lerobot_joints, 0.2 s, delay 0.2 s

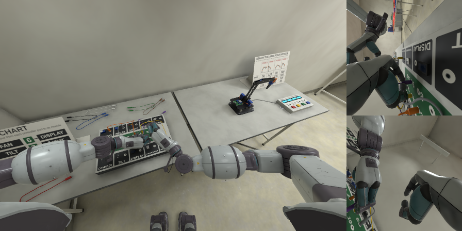R joints 53 39 -96 121 -76 -55 85, 499 105 191, 87 35 -34, 11 54 84, 5, tips 24 40 133, 27 77 136, 9 54 93. L joints 41 71 -73 119 -22 1 9, 508 191 68, 79 -21 -58, 20 98 -7, 0, tips 22 -45 132, 28 -70 133, 9 -55 86. Torso joints 546. Base. Head 0 51. Camera 133 0 740, 63 0 -78, 0 -100 0
{"right_j1.pos": 52.7, "right_j2.pos": 38.7, "right_j3.pos": -96.4, "right_j4.pos": 121.3, "right_j5.pos": -76.3, "right_j6.pos": -55.4, "right_j7.pos": 84.8, "right_grip.pos": 4, "right_thumb_x.pos": 23.7, "right_thumb_y.pos": 40.1, "right_thumb_z.pos": 133.2, "right_index_x.pos": 26.5, "right_index_y.pos": 77.3, "right_index_z.pos": 135.6, "right_middle_x.pos": 8.9, "right_middle_y.pos": 53.9, "right_middle_z.pos": 93.1, "left_j1.pos": 40.6, "left_j2.pos": 70.6, "left_j3.pos": -73.2, "left_j4.pos": 119.3, "left_j5.pos": -22.1, "left_j6.pos": 1.4, "left_j7.pos": 9.0, "left_grip.pos": 0, "left_thumb_x.pos": 22.3, "left_thumb_y.pos": -44.6, "left_thumb_z.pos": 132.0, "left_index_x.pos": 27.6, "left_index_y.pos": -70.2, "left_index_z.pos": 133.5, "left_middle_x.pos": 8.8, "left_middle_y.pos": -54.6, "left_middle_z.pos": 85.9, "t1.pos": 546.3, "forward.pos": 0.0, "left.pos": 0.0, "turn_left.pos": 0.0, "pan.pos": 0.0, "tilt.pos": 50.9}

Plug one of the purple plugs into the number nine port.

{"right_j1.pos": 52.7, "right_j2.pos": 38.7, "right_j3.pos": -96.4, "right_j4.pos": 121.3, "right_j5.pos": -76.3, "right_j6.pos": -55.4, "right_j7.pos": 84.8, "right_grip.pos": 4, "right_thumb_x.pos": 23.7, "right_thumb_y.pos": 40.1, "right_thumb_z.pos": 133.2, "right_index_x.pos": 26.5, "right_index_y.pos": 77.2, "right_index_z.pos": 135.6, "right_middle_x.pos": 8.9, "right_middle_y.pos": 53.9, "right_middle_z.pos": 92.3, "left_j1.pos": 39.9, "left_j2.pos": 70.4, "left_j3.pos": -72.6, "left_j4.pos": 119.1, "left_j5.pos": -22.3, "left_j6.pos": 1.4, "left_j7.pos": 8.7, "left_grip.pos": 6, "left_thumb_x.pos": 24.0, "left_thumb_y.pos": -38.8, "left_thumb_z.pos": 133.1, "left_index_x.pos": 26.5, "left_index_y.pos": -78.5, "left_index_z.pos": 135.3, "left_middle_x.pos": 8.8, "left_middle_y.pos": -54.4, "left_middle_z.pos": 92.9, "t1.pos": 546.2, "forward.pos": -0.1, "left.pos": 0.1, "turn_left.pos": 0.0, "pan.pos": -0.1, "tilt.pos": 50.7}
